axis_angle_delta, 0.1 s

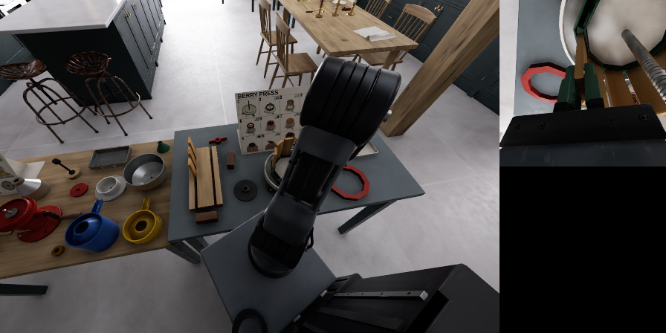R 216 -307 931, 0 0 -100, 97 25 0, 9. Base. Camera 0 127 1522, 48 -31 -82, -55 -84 0

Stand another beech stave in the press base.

position: 0.1 0.0 0.0; rotation: -0.71 -0.66 -0.24 0.1; gripper: 2.0
